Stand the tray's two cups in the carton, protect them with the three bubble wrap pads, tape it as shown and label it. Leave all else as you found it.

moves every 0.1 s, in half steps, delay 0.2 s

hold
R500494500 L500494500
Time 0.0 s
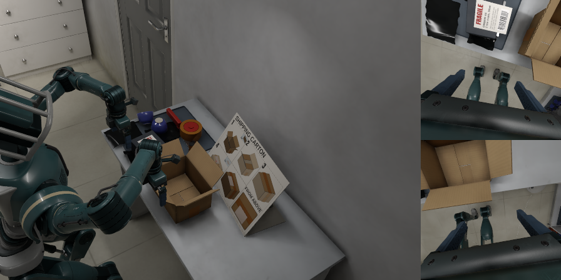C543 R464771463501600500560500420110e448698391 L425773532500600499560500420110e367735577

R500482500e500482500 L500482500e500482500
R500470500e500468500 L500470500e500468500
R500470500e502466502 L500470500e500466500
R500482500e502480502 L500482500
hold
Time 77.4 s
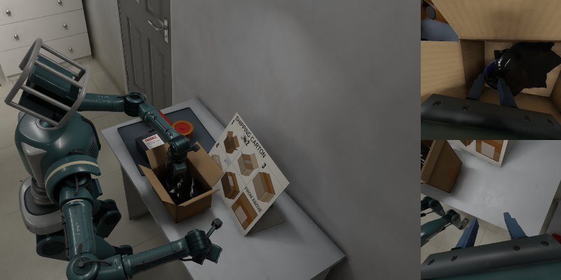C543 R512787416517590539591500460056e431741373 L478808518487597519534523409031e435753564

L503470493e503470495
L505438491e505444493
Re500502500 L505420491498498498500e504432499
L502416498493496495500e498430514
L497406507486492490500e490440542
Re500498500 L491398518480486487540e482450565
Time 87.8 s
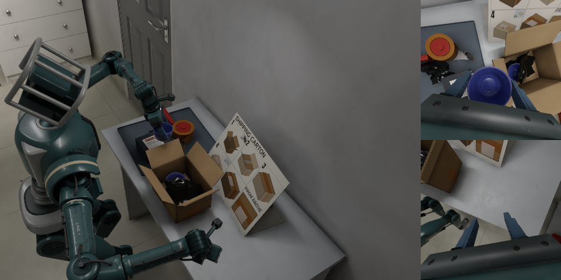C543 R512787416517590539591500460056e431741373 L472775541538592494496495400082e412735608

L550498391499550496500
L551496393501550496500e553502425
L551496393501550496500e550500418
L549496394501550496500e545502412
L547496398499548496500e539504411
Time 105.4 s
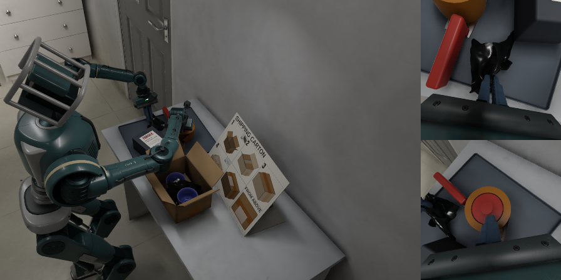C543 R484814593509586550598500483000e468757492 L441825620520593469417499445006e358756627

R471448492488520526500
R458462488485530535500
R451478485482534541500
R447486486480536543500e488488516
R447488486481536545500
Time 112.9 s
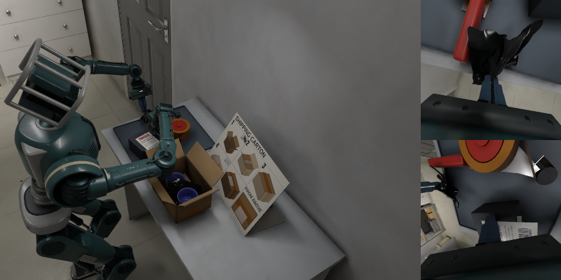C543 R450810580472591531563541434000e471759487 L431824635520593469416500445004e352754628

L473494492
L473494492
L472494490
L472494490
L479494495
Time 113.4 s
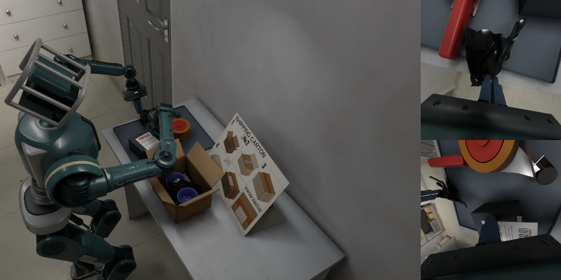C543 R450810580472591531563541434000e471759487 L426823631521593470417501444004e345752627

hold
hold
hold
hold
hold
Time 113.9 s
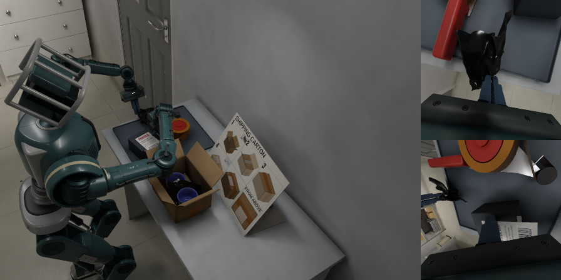C543 R450810580472591531563542434000e471759487 L424823630521593470417500444003e344751627

L502488500
L509478493
L514474488
R505516495498500498500 L518472487
L518470485
L516466483
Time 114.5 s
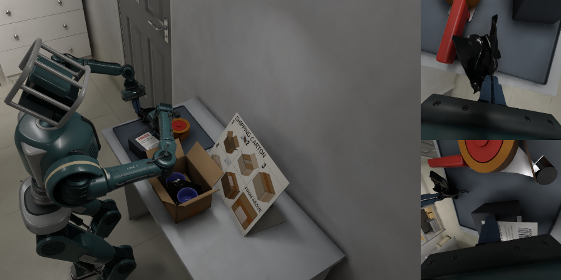C543 R450810580472591531563541434000e471759487 L426819628520593470417500444003e345751627

L516464483
L514464484
L510470488
L506468497
L504472497
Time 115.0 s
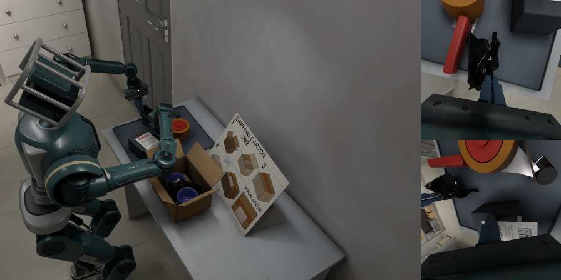C543 R450810580472591531563542434000e471759487 L430814624519594471417499444003e347751627

hold
hold
hold
hold
hold
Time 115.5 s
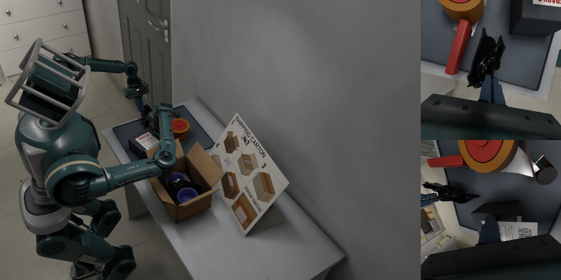C543 R450810580472591531563542434000e471759487 L430813624519594471417499444003e347750627

hold
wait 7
R500496498
R488480502499500496500
R466478513503498493500
R448488520507498493500
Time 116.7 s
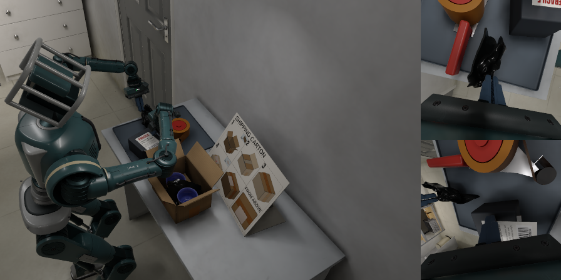C543 R450808580473591530563541434000e471758488 L430813624519594470417499444003e347750627

R458508514507498493500
R475522508
R490530501
R498528500
R498526498
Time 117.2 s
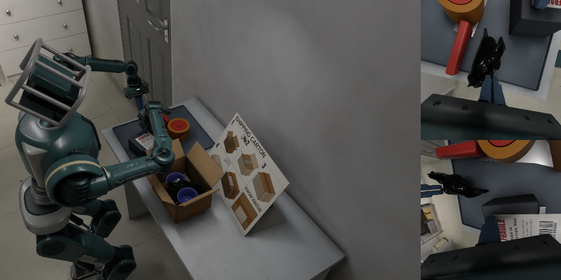C543 R441809583476591534566540436000e469758491 L430813624519594471417499444003e347750627

hold
R498528498 L509480493
L516476485
L520472483
L520468483
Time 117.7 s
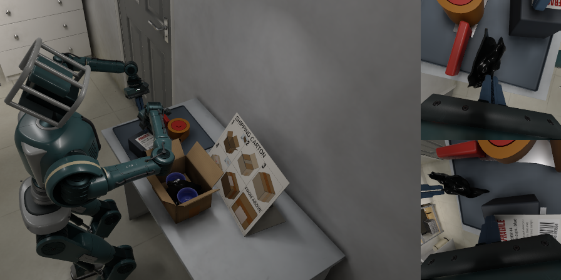C543 R441810583476591534566541437000e469759490 L431813623518594471417499444003e348751627

L518464483
L518460485
L514462488
R498528500
L511468490
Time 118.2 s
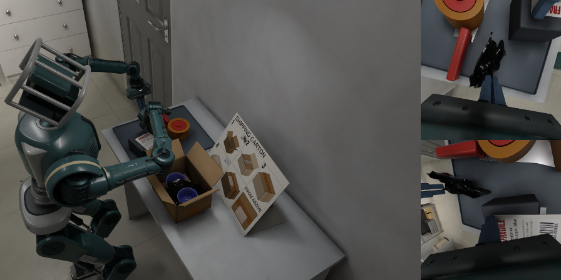C543 R441809583476591534566541437000e469759490 L433811621517595472417499444003e350751628

hold
hold
hold
hold
hold
R498530500 L516470498
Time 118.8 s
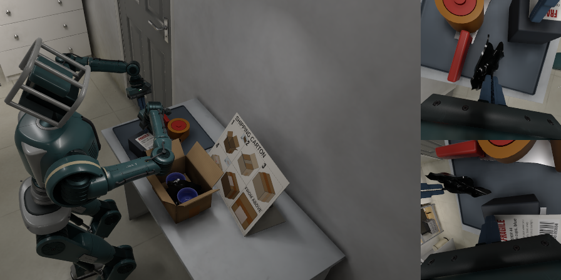C543 R441810583476591534566541437000e469759491 L433810621518594472417499444003e350751628

R498532500 L520466499e512492502
L515464494e504490501
L504462489e492490499
L496462484e484490498
L496462484e482488499
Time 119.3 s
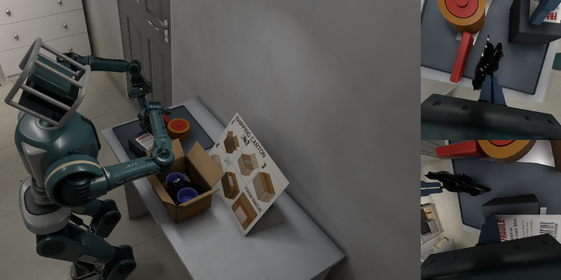C543 R441809583476591534566541437000e469759490 L434809621517594472417498444003e350750628

L504464489e496494501
L516464498e506498501
L518464497e506498501
Le500494500
hold
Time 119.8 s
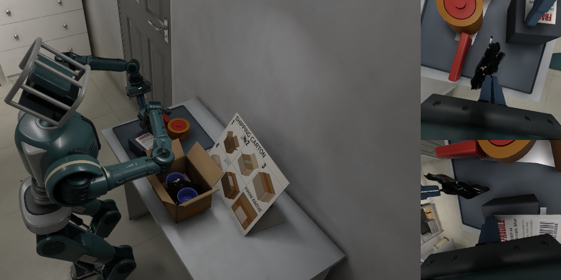C543 R441810583476591533566541437000e469758491 L433807620517594472417498444003e350750628

hold
hold
L509470495
hold
hold
hold
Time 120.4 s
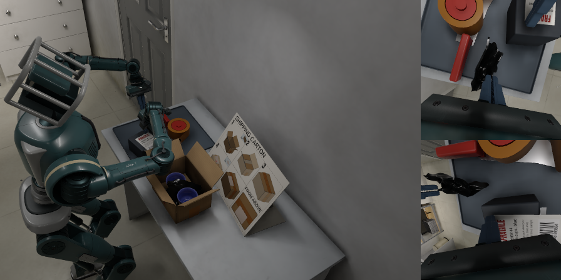C543 R441810583476591534566541437000e469758491 L433807620518594472417499444003e350749628

hold
hold
hold
hold
L506484499
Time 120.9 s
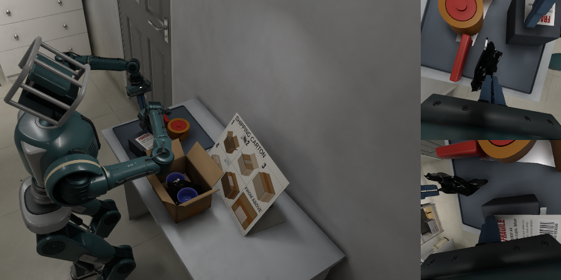C543 R441810583476591534566541437000e469758491 L433807620518594472417499444003e350749628

L503494504495498495500
L499502506492492499500
L497510507491482507500
L499510506489466518500
L499510504486452526500
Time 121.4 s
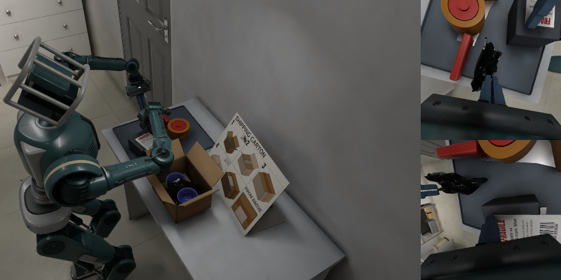C543 R441810583476591534566541437000e469758491 L433807621519593469421496439003e349750628

L501506504482444529500
L501504504480442529500
L500512502480444527500
L500512500478444526500
L500508500468446519500
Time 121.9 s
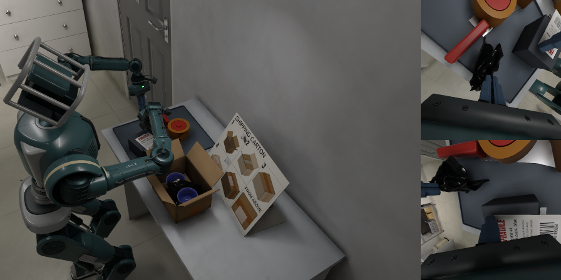C543 R441810583476591534566541437000e469759491 L433809621513591462463469413003e353751628

L500502500463448510500
L498504502458448504500
L500502502458450502500e473494498
L502502502458450500500
L503500504458450500500
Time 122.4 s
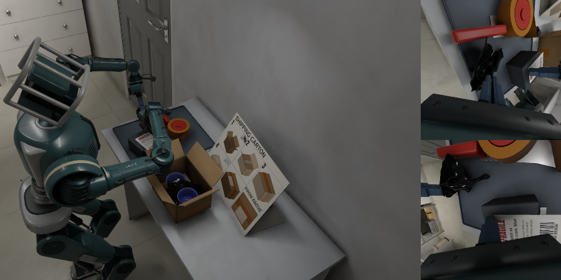C543 R441810583476591534566541437000e469759491 L433809620528576442509437422003e349752627

L501502506456450501500
L503500508460452502500
L503494506474470502500
L502486502
L502482500
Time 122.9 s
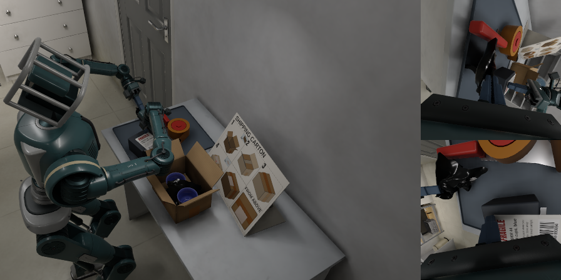C543 R441810583476591534566541437000e469759491 L433809622553555436535417457003e342751626

L502482498
L502480498
L504478499498500498500
hold
hold
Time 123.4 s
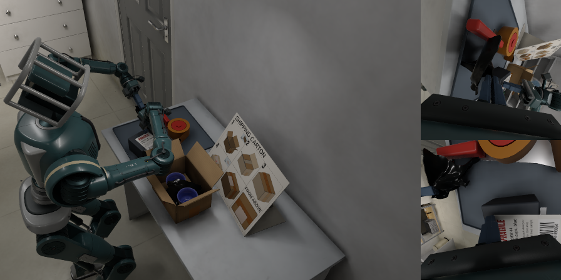C543 R441810583476591534566541437000e469759491 L433805621552556436536417457004e340750626

hold
L499506504
hold
L500504502
hold
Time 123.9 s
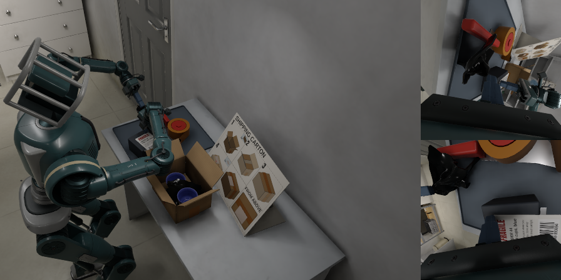C543 R441810583476591534566541437000e469759491 L434803621553555435535416458000e340749626

hold
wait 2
L503502504517520479540
L505502503534540456540
L505502503541550449540
L503502506543550449540
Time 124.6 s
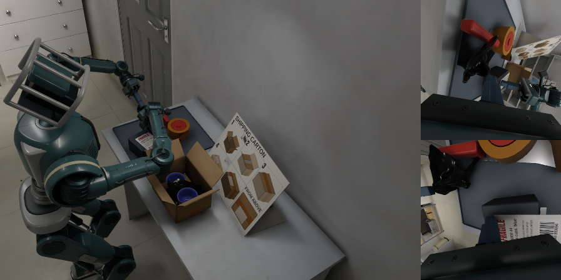C543 R441810583476591534566541437000e469759491 L434803621553555435522417448007e341750626

L503504506545550447540
L505504505544552445540
L505504505546554444537
L503506506548554444500
R500532498 L505506503543550447500
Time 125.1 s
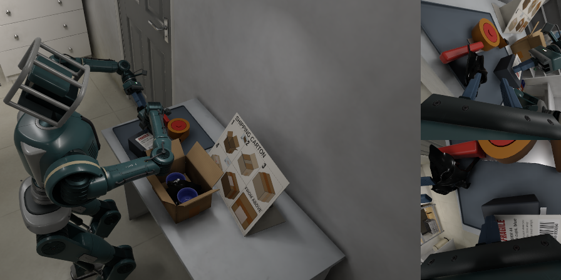C543 R441810583476591534566541437000e469759491 L434803622549557434455451425052e343752626

L505514503534542456500e508500501
L508536499524528472500
L512556496514514484500
L511570492505506493500
L509568493
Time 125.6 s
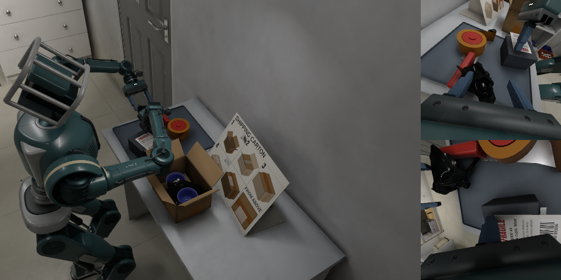C543 R441810583476591535566541437000e469759490 L435809622547560435420498440076e346755626

L507556493
L506544497500498502460
L502526500500498502460
L502510500500500500460
L500502502500500500460
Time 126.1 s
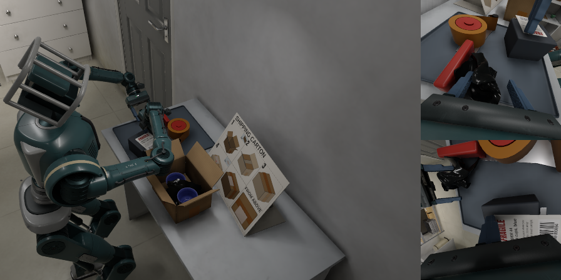C543 R441810583476591535566541437000e469759490 L437823620547560435419500441068e350760626

L500502502500500500460
L500502502500500500490
L502502502500500500490
L502502502498500500464
hold
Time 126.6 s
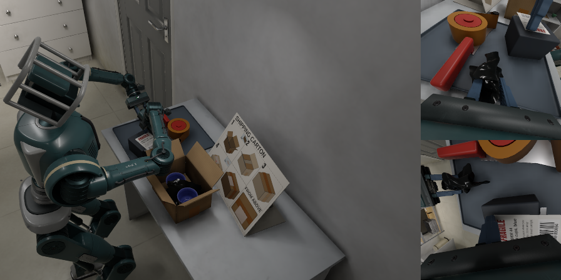C543 R441810583476591535566541437000e469759490 L437823620547560435419500441036e350760626

hold
hold
hold
hold
hold
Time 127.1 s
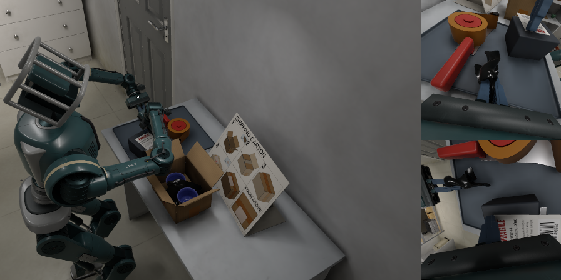C543 R441810583476591535566541437000e469759490 L437823620547559435419500441007e350761626

hold
L501504504
hold
L503506504
hold
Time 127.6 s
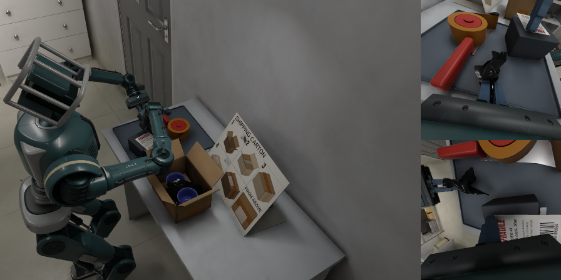C543 R441810583476591535566541437000e469759490 L437823620547559435419500441006e350761626

hold
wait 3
L500504502499498504500
L500502502487484520500
L500500502475468536500
L500498502470460543500
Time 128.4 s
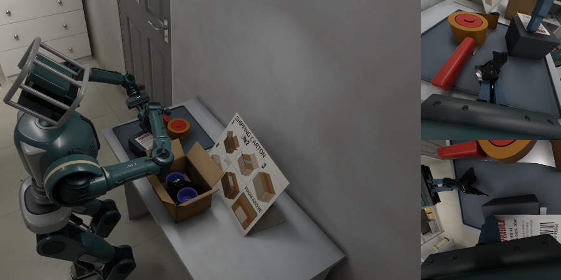C543 R441810583476591535566541437000e469759490 L437823620547560435420497440006e350761626

L500496502468460543500
L502496502466460544500
L502494502466460546500e505488503
L502492500466460546500
L502488498466460544500
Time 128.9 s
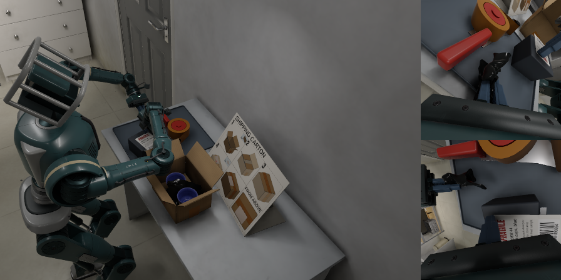C543 R441810583476591534566541437000e469759490 L437823620547560435456452424007e350759626

L499484496467466539500
L501478494472472530500
L501472494480484517500
L501466492489496506500
L503462491
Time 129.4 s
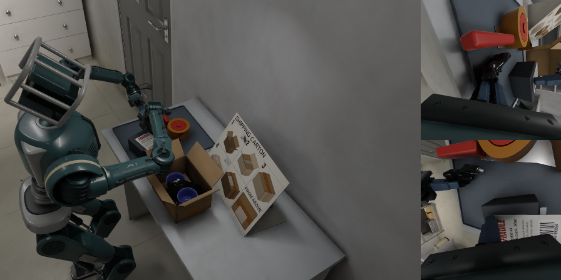C543 R441810583476591534566541437000e469758490 L437823621547561436501427431008e350757627

L505460491
L505464491
hold
hold
hold
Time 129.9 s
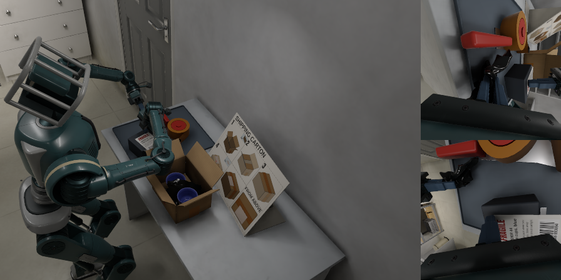C543 R441810583476591534566541437000e469759490 L437819621547561436503426432008e349756627

hold
R500534498 L504476497
L502472500
R500536498 L502468500
L502466500
L504468499
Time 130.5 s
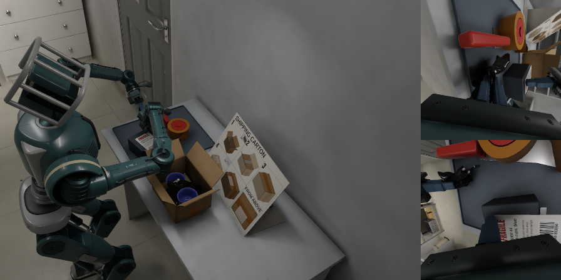C543 R441810583476591534566541437000e469759490 L437818621546561436503426433008e348756627

hold
hold
hold
L504476497
L504480497
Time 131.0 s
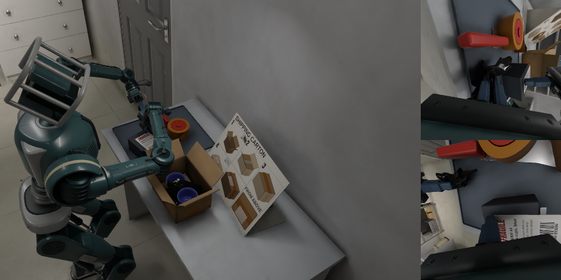C543 R441810583476591534566541437000e469759490 L436817621546561436503426432007e348755627

L504490497
L504500499
L502510502
R500530498 L499518504502500502500
R500510498 L494518511518498511500
R503494495 L489514518531496520500
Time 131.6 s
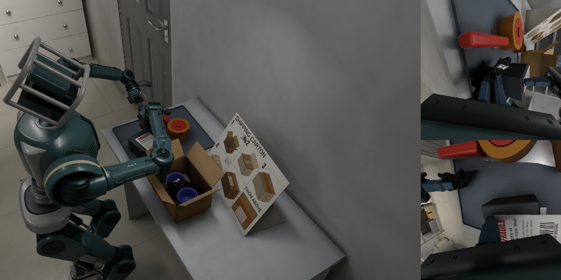C543 R441810583476591535566541437000e469759490 L436819621547560435503426433006e349756627

R515482490 L485506522540494526500
R530476481 L483502521545494528500
R543486473 L483504523547494529500
R552496468e525492464 L484510525547494529500
R555500465 L482510527547494529500e513488504
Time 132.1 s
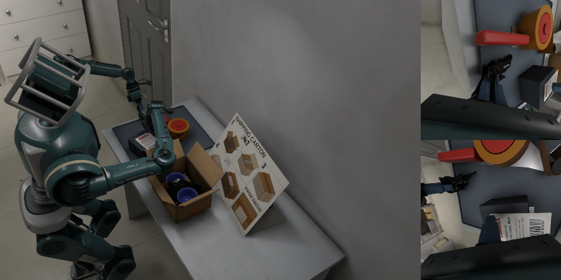C543 R446806580476591533566540436000e472757487 L433821626532587463520456412006e346751627

R552502470 L484508527542494526500
R537510478 L487504520527496516500
R520522487
R507526495
R502524500 L492502511
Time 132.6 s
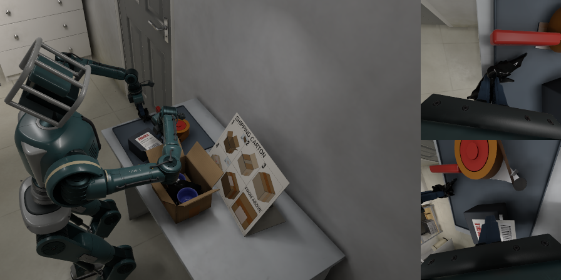C543 R458808573476591533566541437000e476757479 L431823629518598490529485405007e348750628

R498514500 L486506516
L481510521
R498516500 L478512526
L478512526
L479510523
